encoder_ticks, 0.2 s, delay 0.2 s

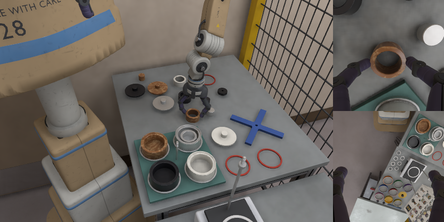R joints 149 -5 -100 83 -84 60 86, 282 -35 586, 0 0 -100, 0 100 0, 126, tips 0 -74 146, 0 74 147. L joints 46 70 -115 105 -25 -28 -35, 150 432 30, 0 0 -100, 84 54 0, 53, tips 0 35 146, 0 -35 147. Torso joints 684. Base. Camera 660 -111 740, -57 45 -69, 63 78 -1
3748,1992,913,2993,1094,2736,3026,126,0,-74,146,0,74,147,2575,2839,738,3241,1759,1733,1644,53,0,35,146,0,-35,147,684,0,0,2048

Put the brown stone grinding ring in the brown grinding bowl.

3748,1993,914,2993,1094,2736,3026,126,0,-74,146,0,74,147,2578,2847,739,3249,1755,1732,1644,37,0,24,144,0,-20,144,684,0,0,2048
